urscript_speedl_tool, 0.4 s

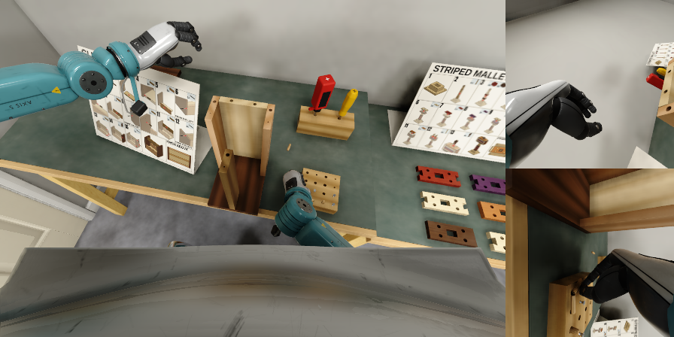R 159 626 266, 58 78 21, -33 -1 94, 0, tips 15 38 124, 16 57 126, 6 44 71. L -143 327 480, 42 65 64, -62 72 -33, 21, tips 15 -29 124, 21 -65 126, 4 -65 126. Base. Head 0 62. Camera 1476, 0 88 47, 100 0 0

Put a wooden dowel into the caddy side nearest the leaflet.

speedl(in_tool([-0.010, 0.000, -0.016, 0.00, 0.00, 0.00]), a=5) # right
rq_move(255) # right
set_thumb([0.000, 0.000, 0.000]) # right
set_index([0.000, 0.000, 0.000]) # right
set_middle([0.000, 0.000, -0.008]) # right
speedl(in_tool([0.000, 0.000, 0.000, 0.00, 0.00, 0.00]), a=5) # left
rq_move(199) # left
set_thumb([0.000, 0.000, 0.000]) # left
set_index([0.000, 0.000, 0.000]) # left
set_middle([0.000, 0.000, 0.000]) # left
set_base([0.000, 0.000, 0.000])
set_head([0.00, 0.00])
